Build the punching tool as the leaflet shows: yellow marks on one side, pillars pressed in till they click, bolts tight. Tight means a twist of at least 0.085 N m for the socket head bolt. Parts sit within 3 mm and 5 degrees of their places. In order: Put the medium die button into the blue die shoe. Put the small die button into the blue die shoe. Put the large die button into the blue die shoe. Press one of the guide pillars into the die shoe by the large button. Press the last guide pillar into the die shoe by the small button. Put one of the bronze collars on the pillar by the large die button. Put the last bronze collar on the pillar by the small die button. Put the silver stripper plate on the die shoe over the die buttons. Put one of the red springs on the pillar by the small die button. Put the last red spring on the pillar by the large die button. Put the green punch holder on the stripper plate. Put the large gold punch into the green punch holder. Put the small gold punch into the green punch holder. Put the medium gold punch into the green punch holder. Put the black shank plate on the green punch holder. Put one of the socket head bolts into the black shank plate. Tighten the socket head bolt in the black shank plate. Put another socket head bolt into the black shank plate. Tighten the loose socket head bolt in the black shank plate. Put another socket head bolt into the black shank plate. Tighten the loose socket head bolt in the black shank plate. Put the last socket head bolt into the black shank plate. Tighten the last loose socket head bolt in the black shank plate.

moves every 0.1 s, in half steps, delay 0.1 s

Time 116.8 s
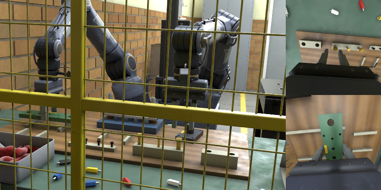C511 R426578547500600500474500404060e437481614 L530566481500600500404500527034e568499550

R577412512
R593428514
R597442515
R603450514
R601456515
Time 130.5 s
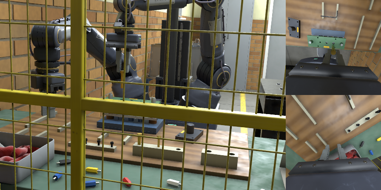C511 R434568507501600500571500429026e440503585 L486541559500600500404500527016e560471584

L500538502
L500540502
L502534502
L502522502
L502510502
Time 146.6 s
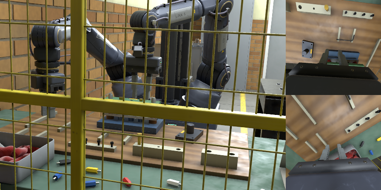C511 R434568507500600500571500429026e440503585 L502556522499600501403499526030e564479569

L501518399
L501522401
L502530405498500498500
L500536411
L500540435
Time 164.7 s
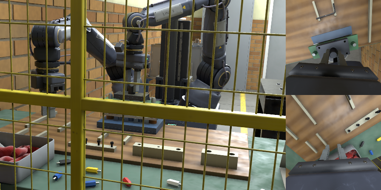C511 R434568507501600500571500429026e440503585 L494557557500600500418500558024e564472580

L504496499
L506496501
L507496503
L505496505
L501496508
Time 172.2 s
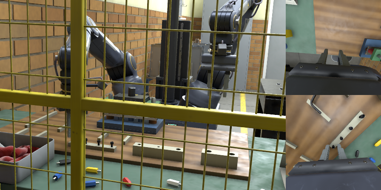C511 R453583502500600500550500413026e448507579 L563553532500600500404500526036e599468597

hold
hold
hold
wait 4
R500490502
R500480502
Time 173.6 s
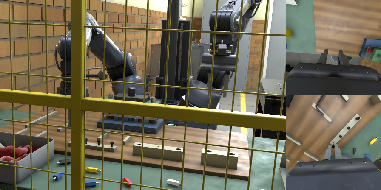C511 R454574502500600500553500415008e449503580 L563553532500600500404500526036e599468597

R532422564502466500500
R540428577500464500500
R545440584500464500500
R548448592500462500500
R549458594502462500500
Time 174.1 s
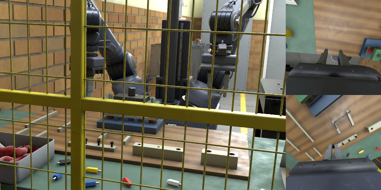C511 R463554520500600499578500437008e447484599 L563553532500600500404500526036e599468597

R551466595502462500500
R551472597502464500500
R554482599502464500500
R551492597502464500500
R543506580502468498500
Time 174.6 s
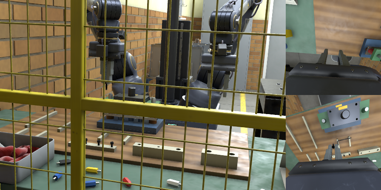C511 R475547542499600499593500463008e446475614 L563553532500600500404500526036e598468596

R529516556502478498500
R514520528502488500500
R506518511
hold
hold
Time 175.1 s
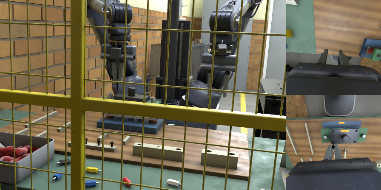C511 R482550554500600500598500480008e447473622 L563553532500600500404500526036e598468596

R500498502
hold
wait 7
R500508502
R500516502
R500518502
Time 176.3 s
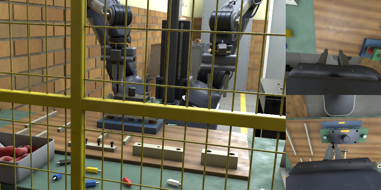C511 R482552554500600500598500480008e446473621 L563553532500600500404500526036e598468596

R500512502
R500508502
hold
R500504502
R500506502
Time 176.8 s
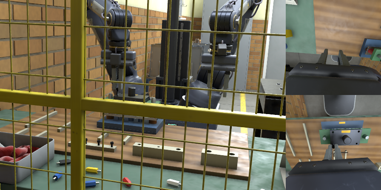C511 R482555554500600500598500480008e446473620 L563553532500600500404500526036e598468596

R500506502
hold
hold
hold
R500504502
R498508502
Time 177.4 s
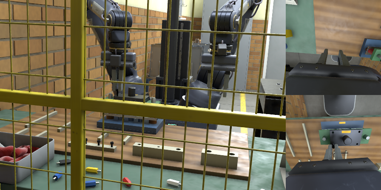C511 R482556554500600500598500480008e446473620 L563553532500600500404500526036e598468596

R498512502
R498512502
R500512502
R500508502
R500504502
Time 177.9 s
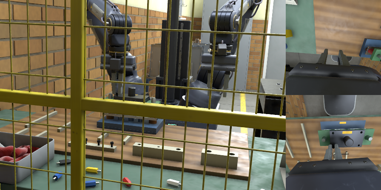C511 R482559554500600501598500480008e446474619 L563553532500600500404500526036e598468596

hold
hold
R500500502498546500500
R500500502498592500500
R500500502500616500500
R500500502500616500500
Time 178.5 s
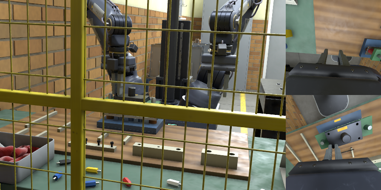C511 R482559554500600500582500442008e447473619 L563553532500600500404500526036e598468596

R500500502500618500500
R500500502500620500500
R500500502500618500500
R500500502500618500500
R500500502500616500500
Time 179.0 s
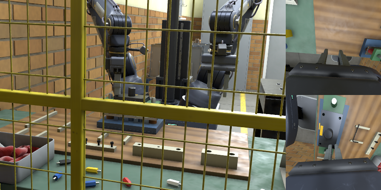C511 R482559554500600500493500400008e452471620 L563553532500600500404500526036e598468596

R500500502500618500500
R500500502498618500500
R500500502498620500500
R500500502500618500500
R500500502500618500500
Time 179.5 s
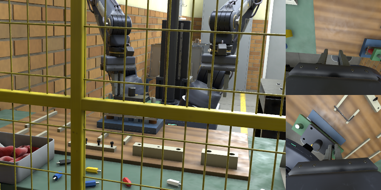C511 R482559554500600500406500466008e457469622 L563553532500600500404500526036e598468596

R500500502500616500500
R500500502500616500500
R500500502500616500500
R500500502500616500500
R500500502500618500500
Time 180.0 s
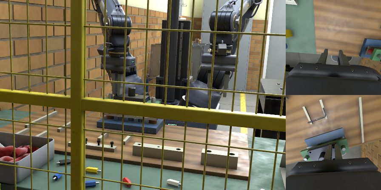C511 R482559554500600500423500563008e462467622 L563553532500600500404500526036e598468596

R500500502500618500500
R498500502498616500500
R498500502498618500500
R498500502500620500500
R500500502500618500500
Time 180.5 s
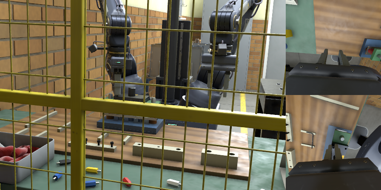C511 R482559554500600500505500600008e465466623 L563553532500600500404500526036e598468596

R500500502500618500500
R500500502500608500515
R500500502500572500507
R498498502498530500500
hold
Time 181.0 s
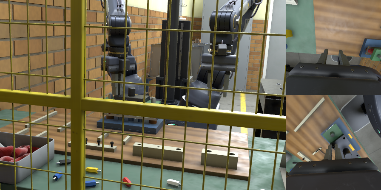C511 R482559554500600500578500563011e470465623 L563553532500600500404500526036e598468596

R500500502500500500500
hold
hold
hold
R498498502500454500500
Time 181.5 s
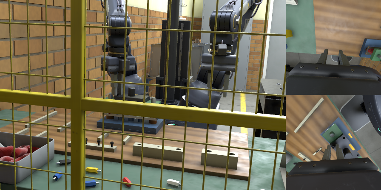C511 R482560554500600500578500563015e471465623 L563553532500600500404500526036e598468596

R498498502500408500500
R498498502500386500500
R500498502500382500500
R500498502500382500500
R500498502500380500500
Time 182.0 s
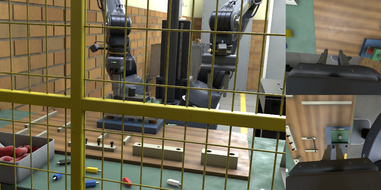C511 R482559554500600500496500600015e465466623 L563553532500600500404500526036e598468596

R498500502500382500500
R500500502500384500500
R500498502500384500500
R500498502500382500500
R500498502500384500500
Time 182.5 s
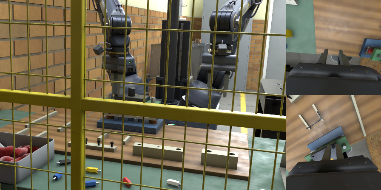C511 R482559554500600500412500548015e461467622 L563553532500600500404500526036e598468596

R500500502500382500500
R500500502500384500500
R500500502500384500500
R498498502500384500500
R498498502500382500500
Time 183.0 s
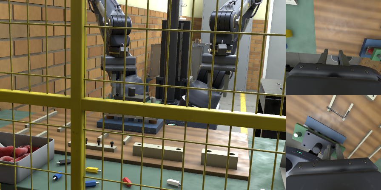C511 R482559554500600500415500448015e456469621 L563553532500600500404500526036e598468596

R500498502500384500500
R500500502500384500500
R500500502500382500500
R500500502500382500500
R500498502498384500500
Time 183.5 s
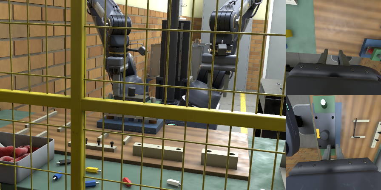C511 R482560554500600500501500400015e452471620 L563553532500600500404500526036e598468596

R498498502498384500500
R501498504500382500500
R500500502500380500500
R500500502500384500500
R500500502500390500500
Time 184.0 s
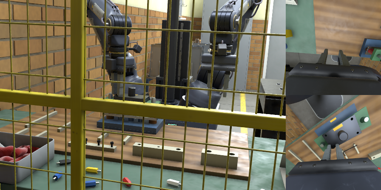C511 R482559554500600500581500441015e448473619 L563553532500600500404500526036e598468596

R500498502500428500500
hold
hold
R500500502500500500484
hold
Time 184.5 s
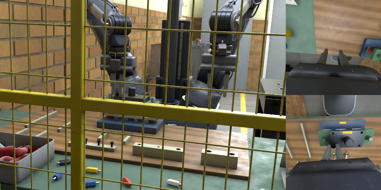C511 R482559554500600500598500480015e446474619 L563553532500600500404500526036e598468596

hold
hold
hold
hold
R500498502498546500500
R500498502498592500500
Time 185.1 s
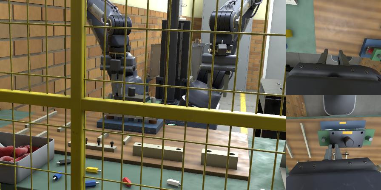C511 R482560554500600500595500469009e446474619 L563553532500600500404500526036e598468596

R500498502500614500500
R500498502500616500500
R500498502500616500500
R500498502500620500500
R500498502500618500500
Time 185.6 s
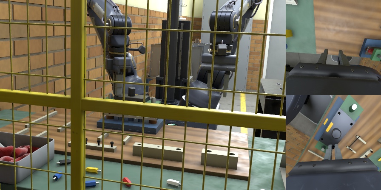C511 R482560554500600500523500403009e451471620 L563553532500600500404500526036e598468596

R500498502500618500500
R500498502500618500500
R500498502500616500500
R500498502500616500500
R500498502500618500500
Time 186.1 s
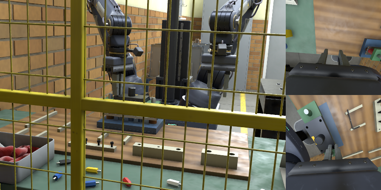C511 R482560554500600500428500430009e455469621 L563553532500600500404500526036e598468596

R500498502500620500500
R500498502500618500500
R500498502500616500500
R500498502500616500500
R500498502500618500500
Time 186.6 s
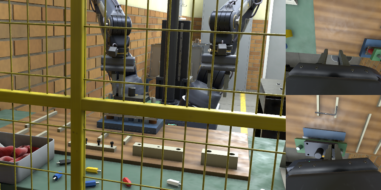C511 R482560554500600500401500516009e459468622 L563553532500600500404500526036e598468596

R500498502500620500500
R500498502498618500500
R500498502498616500500
R500498502500620500500
R500498502500620498500
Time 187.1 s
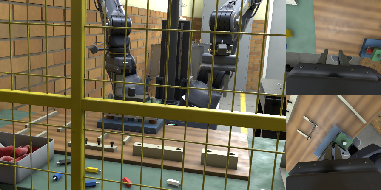C511 R482560554500600500464500593009e463467623 L563553532500600500404500526036e598468596

R500498502500618500500
R500498502500618500500
R500498502500616500500
R500498502498610500514
R500498502500570500507
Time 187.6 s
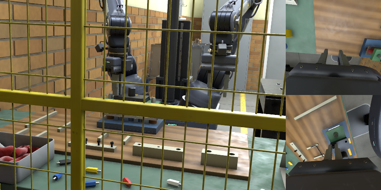C511 R482560554500600500569500572009e470465623 L563553532500600500404500526036e598468596

R500498502500528500500
R498498502500506500500
hold
hold
hold
hold
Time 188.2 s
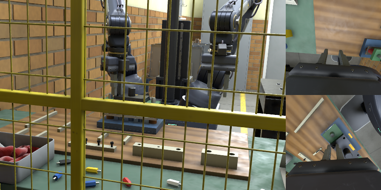C511 R482560554500600500578500563016e471465623 L563553532500600500404500526036e598468596

R500500502500454500500
R500500502500408500500
R500498502500384500500
R500498502500380500500
R500498502498382500500
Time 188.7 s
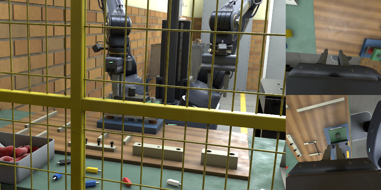C511 R482560554500600500528500596016e468466623 L563553532500600500404500526036e598468596

R498500502500380500500
R498498502500384500500
R500500502500382500500
R500498502500382500500
R500500502500384500500
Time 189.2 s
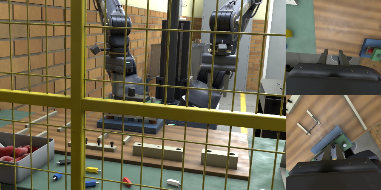C511 R482560554500600500424500565016e461467622 L563553532500600500404500526036e598468596

R500498502500382500500
R501498504500382500500
R500498502500382500500
R500500502500382500500
R498500502500382500500
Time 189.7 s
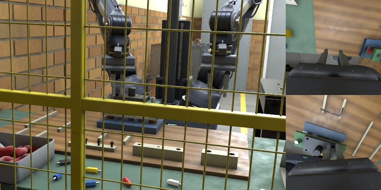C511 R482560554500600500405500468016e457469621 L563553532500600500404500526036e598468596

R498500502500382500500
R500498502500384500500
R500498502500384500500
R500498502498382500500
R500500502498382500500
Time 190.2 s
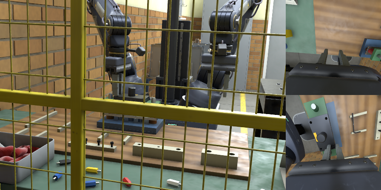C511 R482560554500600500469500405016e453470621 L563553532500600500404500526036e598468596

R500500502500380500500
R500500502500382500500
R500498502500382500500
R500498502498382500500
R500498502498382500500
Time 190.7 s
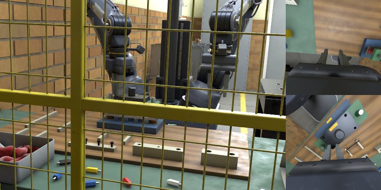C511 R482560554500600500574500433016e448473619 L563553532500600500404500526036e598468596

R498500502500388500500
R500500502500426500500
hold
R500498502
R498498502500500500484
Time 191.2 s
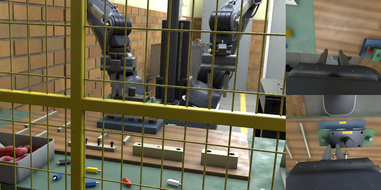C511 R482560554500600500598500480016e446474619 L563553532500600500404500526036e598468596

hold
hold
hold
hold
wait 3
R500498502500546500500
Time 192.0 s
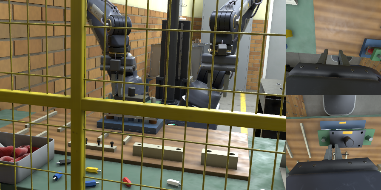C511 R482560554500600500598500480009e446474619 L563553532500600500404500526036e598468596

R500498502500592500500
R500498502500616500500
R500498502500618500500
R500498502500618500500
R500498502500618500500
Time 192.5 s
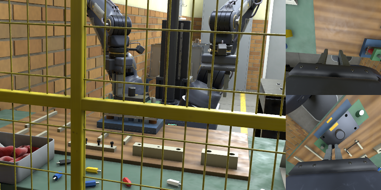C511 R482560554500600500552500415009e449472620 L563553532500600500404500526036e598468596

R500498502500618500500
R500500502500616500500
R500498502500618500500
R500498502500620500500
R500498502500618500500
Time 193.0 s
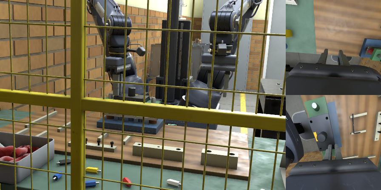C511 R482560554500600500453500412009e453470621 L563553532500600500404500526036e598468596

R500498502500618500500
R500500502500620498500
R500500502500616498500
R500498502500618500500
R500498502500618500500
